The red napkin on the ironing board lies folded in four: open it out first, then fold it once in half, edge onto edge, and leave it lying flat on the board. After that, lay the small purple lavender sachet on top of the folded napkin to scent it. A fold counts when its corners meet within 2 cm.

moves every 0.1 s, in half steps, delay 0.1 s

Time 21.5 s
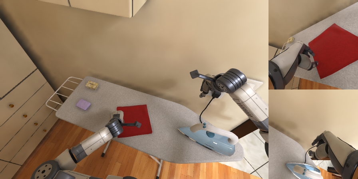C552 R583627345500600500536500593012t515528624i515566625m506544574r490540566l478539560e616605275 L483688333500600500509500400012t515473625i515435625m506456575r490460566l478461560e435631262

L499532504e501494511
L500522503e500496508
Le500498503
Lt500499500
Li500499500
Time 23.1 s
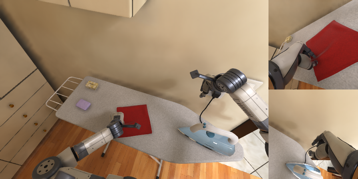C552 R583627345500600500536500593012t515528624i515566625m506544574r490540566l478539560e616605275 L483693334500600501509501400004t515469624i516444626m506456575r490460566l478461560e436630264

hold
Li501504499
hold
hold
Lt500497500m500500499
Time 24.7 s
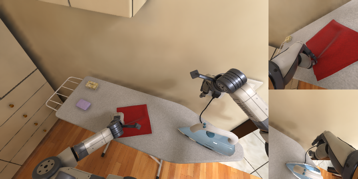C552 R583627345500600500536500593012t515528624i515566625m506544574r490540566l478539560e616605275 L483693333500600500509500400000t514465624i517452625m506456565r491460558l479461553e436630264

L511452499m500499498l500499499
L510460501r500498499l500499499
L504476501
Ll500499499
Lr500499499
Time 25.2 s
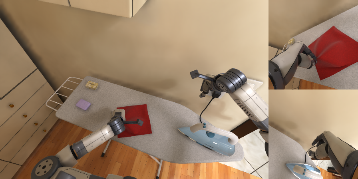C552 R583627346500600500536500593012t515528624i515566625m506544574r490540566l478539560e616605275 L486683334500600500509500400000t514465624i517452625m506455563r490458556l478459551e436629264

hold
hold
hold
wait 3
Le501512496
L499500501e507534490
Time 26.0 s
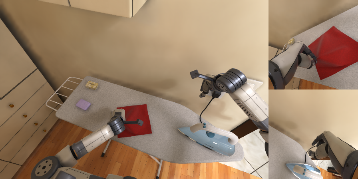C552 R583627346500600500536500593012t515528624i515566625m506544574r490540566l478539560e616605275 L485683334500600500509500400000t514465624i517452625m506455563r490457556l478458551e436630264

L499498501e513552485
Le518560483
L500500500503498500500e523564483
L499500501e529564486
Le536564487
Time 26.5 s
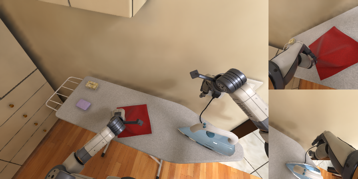C552 R583627346500600500536500593012t515528624i515566625m506544574r490540566l478539560e616605275 L486683334500600501510501400000t514465624i517452625m506455563r490457556l478458551e440643260

Le540564488
L500500500e543560491
Le549558493
L499498501e554554494
Le556550497
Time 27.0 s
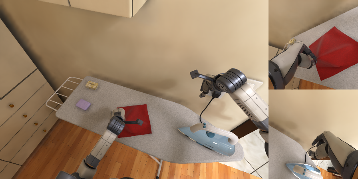C552 R583627346500600500536500593012t515528624i515566625m506544574r490540566l478539560e616605275 L486683334500600501509501400000t514465624i517452625m506455563r490457556l478458551e451660257

L497500500e561548498
L497500500500498503500e561544501
Le564538504
Le565534505
L511488494499506507500
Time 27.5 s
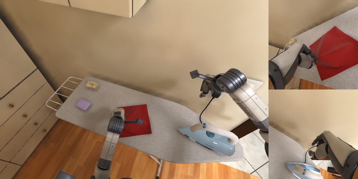C552 R583627346500600500536500593012t515528624i515566625m506544574r490540566l478539560e616605275 L486683334500600501510501400000t514465624i517452625m506455563r490457556l478458551e468673257

L529466488500514518500
L546458488501518525500
L557464487502518528500
L564474488500518530500
L570484490502518528500
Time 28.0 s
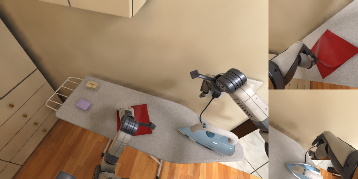C552 R583627346500600500536500593012t515528624i515566625m506544574r490540566l478539560e616605275 L496675331480598503495502400000t514465624i517452625m506455563r490457556l478458551e471672266

L570492493504516525500e577518528
L561498495504514522500e616538496
L556500494501512520500e600528490
L559504497504514522500e566512495
L568510496506516527500e544504502
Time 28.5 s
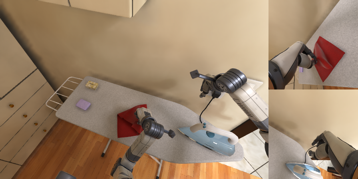C552 R583627345500600500536500593012t515528624i515566625m506544574r490540566l478539560e616605275 L513673330459591509481501402000t514465624i517451625m506455563r490457556l478458551e490676273

L576520496507518528500
L572532497507516528500
L559546510509514526500
L548556524509510526500e502496510
L532556537507506519500e501492517
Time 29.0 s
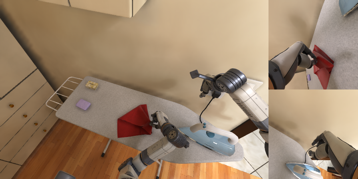C552 R583627345500600500536500593012t515528624i515566625m506544574r490540566l478539560e616605275 L530681331438575523466500406000t514465624i517451625m506455563r490457556l478458551e499677273

L518546543505502512500
L509536541503500508500
L506526538
L504518525501502501500
hold
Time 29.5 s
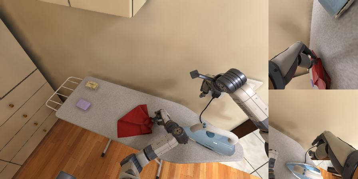C552 R583627346500600500536500593012t515528624i515566625m506544574r490540566l478539560e616605275 L534691342431567526465500406000t514465624i517451625m506455563r490457556l478458551e501675277

hold
hold
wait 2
Lt502490497i502508497m500500503r500501502l500501501
Lt501500499i499494500m500501506r500501504l501501503
Lt501506500i498484501m500501510r500502508l501502507
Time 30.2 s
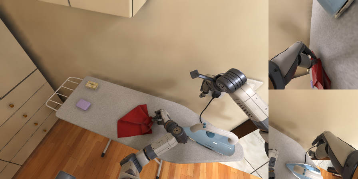C552 R583627346500600500536500593012t515528624i515566625m506544574r490540566l478539560e616605275 L534691342431567527464500407000t514465624i517451625m506455563r490458556l478458551e501675277

Lt500508500i497483500m500501508r500501505l500501505
Lm500500505
Li500496500r500500502l500500502
hold
Lr500500502
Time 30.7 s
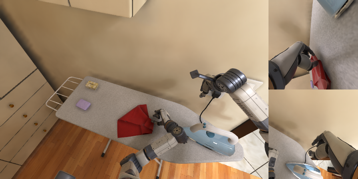C552 R583627346500600500536500593012t515528624i515566625m506544574r490540566l478539560e616605275 L534691342431567527464500407011t515472624i515434625m506456574r490459564l478460558e500675277

Lr500500502l501500501
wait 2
L510472498500498497500
L514444494498498496500
L491434489495494485500t500499500
L460442488491490474500
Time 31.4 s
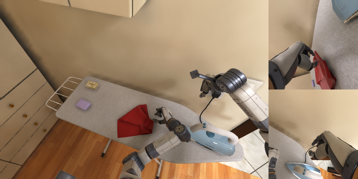C552 R583627346500600500536500593012t515528624i515566625m506544574r490540566l478539560e616605275 L536684341433569526465501406012t515472624i516435625m506456574r490459566l479460559e503674279

L441452488490490469500
R496504499 L433464488490490469500
R483520495501494501500 L428476487491488471500
R463538491500486503500 L427488486491486471500
R451552489500482503500 L423500484494484471500
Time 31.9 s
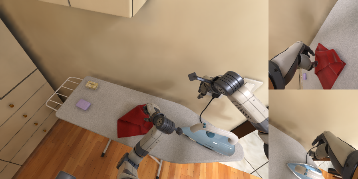C552 R580630345499600500533500595012t515528624i515566625m506544574r490540566l478539560e616607275 L519674337454588513476501403011t515471624i516435625m506456574r490459566l479460559e497675278

R441562488502480504500 L417510482495482469500
R440564483502480504500 L418514480494484471500
R441566479500480506500 L417518479496484472500
R446562479500480506500 L419524476496482472500
R451558480500482506500 L425530473497482473500e477508436
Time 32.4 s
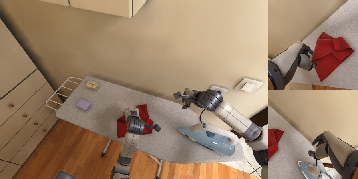C552 R565647340495600501514500599012t515528624i515566625m506544574r490540566l478539560e615618276 L498678331480598503492501400011t515471624i516435625m506456574r490459566l479460559e488678266

R459548482500486506500 L440534474500486479500e465502434
R465542485499488504500 L453536474499488483500e470500435
R474532487500490503500 L465532479498490487500e474496445
R480526490501492501500 L475526483501492490500e475492453
R488514495 L485514489500494494500e482494473
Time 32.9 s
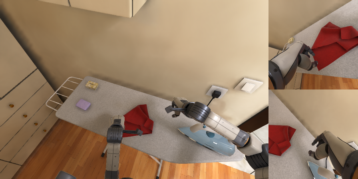C552 R555658336492600500502500600012t515528624i515566625m506544574r490540566l478539560e614626275 L485687324499600500504500400011t515471624i516435625m506456574r490459566l479460559e481679248

R496504499
hold
hold
R482514500502506504500 L500500500501500496500
R459530498502512507500 L499502501501500490500
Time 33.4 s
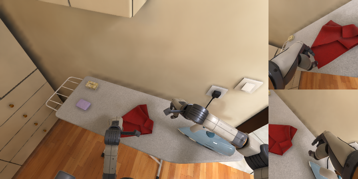C552 R553660336491600501502499600012t515528624i515566625m506544574r490540566l478539560e614627275 L484688323500600500506500400011t515471624i516435625m506456574r490459566l479460559e478678245

R442542499503516508500e461522511 L497502500501500487500
R436546499505518510500e454526510 L497502500501500487500
R436550496505518510500e452524508 L499502499499500489500
R439550496505518510500e454510510 L500502500501500490500e491496492
R448548499505518510500e459504509 L500502500502498489500e484494488
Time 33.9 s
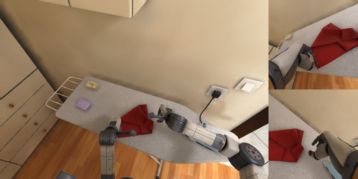C552 R537672335483598506518497598012t515528624i515566625m506544574r490540566l478539560e603634278 L484688323512599501506500400011t515471624i516435625m506456574r490459566l479460559e479678244

R456546498505516510500e462514503 L499502499501498487500
R464544498505514510500 L499502499501500487500
R472538499505512507500 L497502500501500487500
R480532498504510504500 L499502499501500487500
R486524498503506503500 L500502500501500490500
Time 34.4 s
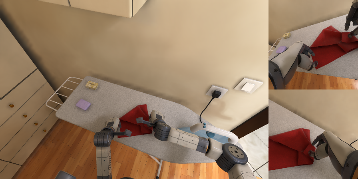C552 R526684335477596513531495595012t515528624i515566625m506544574r490540566l478539560e593638278 L484689323524597502507501400011t515471624i516435625m506456574r490459566l479460559e478678242

R493514499 L500502500500500494500
R497506500501502501500
hold
hold
R506510503500508500500 L499512501e495498490
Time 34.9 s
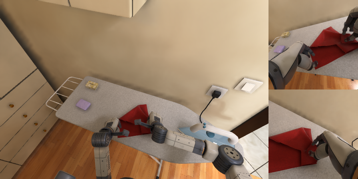C552 R524687335476596515534494594012t515528624i515566625m506544574r490540566l478539560e591641277 L484689323527596502508500400011t515471624i516435625m506456574r490459566l479460559e478678241

R510522507500516500500t500505499i501495499m500500499r500500499l500500499 L497524503e488494484
R506526505499512501500t499500500i501500500m500499500 L497524503e486492482
R503522503500506500500t500504499i500496499m500500499 L499518501e489494485
R501512501t501508498i501493498m500500497r500500497l501500497 L500512500e494496489
Rt501511497i501490497m500500497
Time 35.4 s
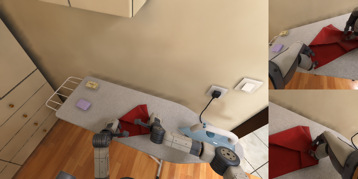C552 R526692336477596517542494591007t515531623i516562625m506543573r490540565l478539559e589643276 L484694324527596503508501400011t515471624i516435625m506456574r490459566l479460559e475676238

Rm500500497r500500497
Rt500502500i500498500m500500497r500500497l501501498 Lt500496499i500505499m500500499r500500499
Rt500498501i500502501m500500497l501501498 Lt501493499i501508498m500500497r500500497l500500497
R500502500t499496502i499504502m500500497r500500497l500500498
R500504500t499496502r500501498l500501498 Lt500503501i499496501m500500502r500500501l500501501
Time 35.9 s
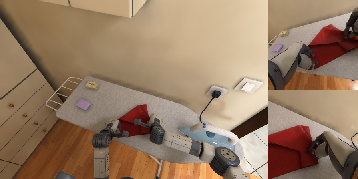C552 R526692336477596517542494591000t516539622i517556623m506544568r490540561l479540555e588643276 L484694324527596502507500400004t516467623i516440624m506456572r490459564l479460557e475676238

R500506500i499503501r499501499l499500500 Lt499507502m500500502l500500502
Rm500500502r499501501l500500501 L500504500t499508501m500500502l500500502
Rm500500503r500500503l500499503 Lt499507501l500500501
Rt500498501i500501501m500500503 Lt499507501
Rm500500503r500500502l501499502 Lt498507501
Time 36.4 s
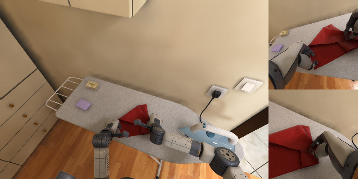C552 R526693336477596517542494591000t515536624i516559624m506543569r490541561l478540556e588643276 L483694324527596503508501400008t516470624i515436625m506456574r490459566l479461559e475676238

Rr500500502l501500502
R500506500m500500502
Rt500499500l500500501 Lt498507502
R500506500r500500501
Rm500500501
Lt498506501
Rl500500501
Lt497507501
hold
R500500500t500497501
R500492500t499495501i499503500m500500501r500499501
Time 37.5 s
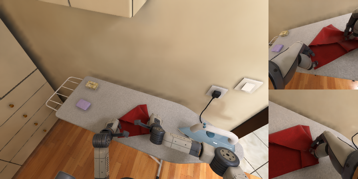C552 R526693336477596517542494591000t515537624i516559625m507543573r490541565l478539559e588644276 L484694324527596503508501400010t515471625i515435625m506456574r490459566l479461559e475676238

R500490503t499493501i499505500
R500492503t500494500i499505500
hold
R499500499
R499504499
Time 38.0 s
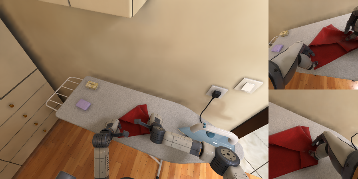C552 R526691336477596517542494591010t515529624i515564625m507543574r490540566l478539559e588643276 L484694324527596503508501400011t515472625i515435625m506456574r490459566l479461559e475676238

R500510500
R500512500 Lt497507500
R500510500
hold
hold
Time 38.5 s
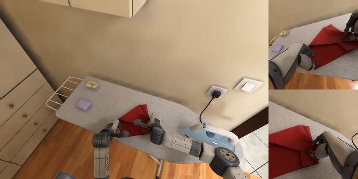C552 R526693336477596517542494591010t515529624i515565625m507543574r490540566l478539559e588644276 L484694324527596503508501400012t515473624i515435625m506456574r490459566l479461559e475676238

Lt497505501
Rt500504500i501496500
Lt497504501
Ri500496500
Rt499504500i500496500
Ri500496500 Lt498504501
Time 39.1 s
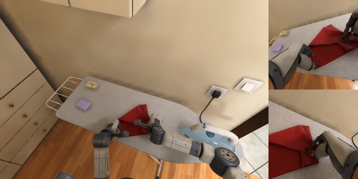C552 R526693336477596517542494591006t516532624i516561625m507543574r490540566l478539559e588644276 L484694324527596503508501400012t515473624i515435625m506456574r490459566l479461559e475676238

Rt499504500i500495500 L499506499
Rt499504500i500495500
Rt500505500i501494500 Lt498503501
Rt499505500i501494500
Rt499505500i501493499
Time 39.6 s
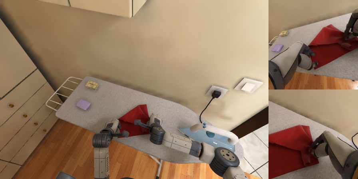C552 R526692336477596517542494591000t516536625i516555626m507543574r490540566l478539559e588644276 L484694324527596503508501400011t515472625i515435625m506456574r490459566l479461559e475676238

Rt499506500i501493498
hold
Rt499508497i501492497 Lt498503500
Rt500513495i502487495m500500497r500501498l501500498
Rt501517493i503482493r500500497
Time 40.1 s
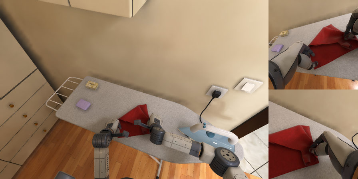C552 R526692336477596517542494591000t516538625i516552626m507543574r490540566l478539559e588644276 L484694324527596503508501400011t515472625i515435625m506456574r490459566l479461559e475676238

Rm500500497r500500497l501500497
Rm500500497r500500497
Rm500500497r500500497l500500498
Rm500500497r500500497l500500498
Rm500500497r500500497l500501498
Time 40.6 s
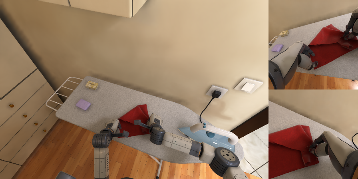C552 R526693336477596517542494591000t517538625i520550626m507544568r490540561l479539555e588644276 L484694324527596503508501400011t515472625i515435625m506456574r490459566l479461559e475676238

Rm500500497l500501498
Rm500500497r500501498l500501498
Rl500501498
Rm500501498r499501498 Lt498502500
Rr499501499l500501499
Rm500501499
Rr500502499
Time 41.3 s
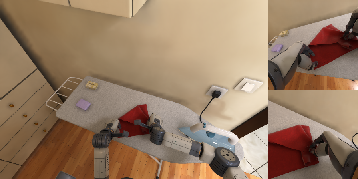C552 R526693336477596517542494591000t517538625i520550626m507545563r490542556l478542551e588644276 L484694324527596503508501400011t515472624i515435625m506456574r490459566l479461559e475676238

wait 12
Lt498501501
hold
hold
hold
Lt498502500
hold
hold
Lt498502500
hold
hold
hold
hold
hold
R506494500 L499494501
R508482497 L497482503
R511468494e517482508 L496468504
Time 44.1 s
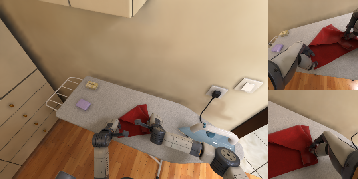C552 R527692335477596517542494591000t516538625i520550626m507545563r490543556l478542551e589644276 L483693324527596502508500400012t514473625i515435625m506456574r490459566l479461559e475676238

R514460491 L497460503t501499500
R514460491 L497462503
R512466492 L496468504
R507480495 L497480503t501499500
hold
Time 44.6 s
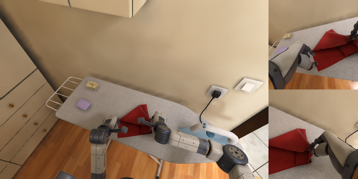C552 R530682333477596517542494591000t516538625i520550626m507545563r490543556l478542551e594640277 L482683325527596503508501400011t514472625i515435625m506456574r490459566l479461559e471675244

hold
hold
R500500500
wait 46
L505516497501500511500i500499500
L511532494498500523500
L511536494498500523500
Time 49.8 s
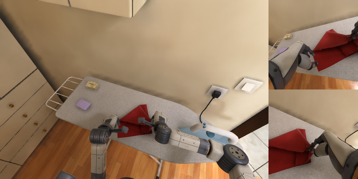C552 R530682333477596517542494591000t516538625i520550626m507545563r490543556l478542551e594639277 L483685325524597502508501400011t515472625i515435625m506456574r490459566l479461559e471675244

L507536495500500518500
L504532496
L501524499
L500512500
L500504500
